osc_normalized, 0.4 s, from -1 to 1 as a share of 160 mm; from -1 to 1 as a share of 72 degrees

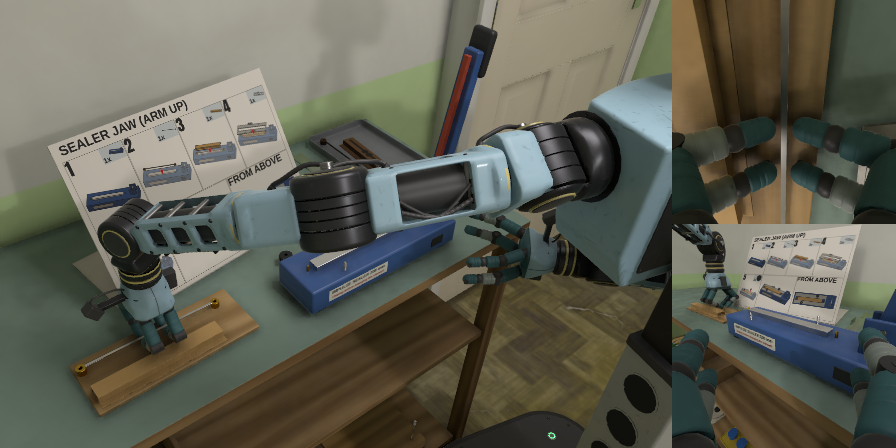R 205 196 93, 56 83 -2, 83 -56 1, 112, tips 19 -66 131, 19 66 131, -19 66 131, -19 -66 131. L 275 728 3, 0 0 -100, 96 28 0, 10, tips 19 13 109, 19 -13 109, -19 -13 109, -19 13 109. Base. Camera -430 750 757, 71 -33 -62, -39 -92 4

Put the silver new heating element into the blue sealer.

[0.000, 0.000, 0.000, 0.000, 0.000, 0.000, -1.00, 0.000, 0.000, 0.000, 0.000, 0.000, 0.000, 0.000, 0.000, 0.000, 0.000, 0.000, 0.000, 0.000, 0.000, 0.000, 0.000, 0.000, 0.000, 1.00, 0.000, -0.023, 0.000, 0.000, 0.020, 0.000, 0.000, 0.020, 0.000, 0.000, -0.020, 0.000, 0.000, 0.000, 0.000]
